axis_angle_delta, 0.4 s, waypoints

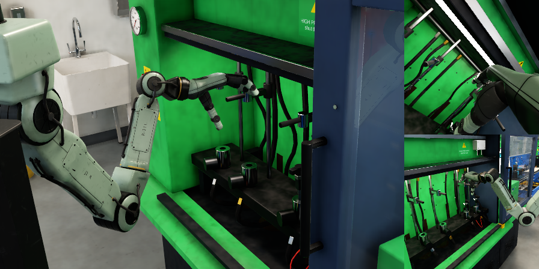R 646 -280 1342, 26 -57 -78, 53 -59 61, 115, tips 19 -13 148, 27 125 149, 5 126 150, -16 126 145. Camera -681 -597 1826, 88 28 -38, 28 -96 -6

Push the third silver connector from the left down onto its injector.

position: -2.2 -7.1 -1.8; rotation: -0.40 -0.47 -0.78 19.9; thumb: 0.0 0.0 0.0; index: 0.0 0.0 0.0; middle: 0.0 0.0 0.0; ring: 0.0 0.0 0.0
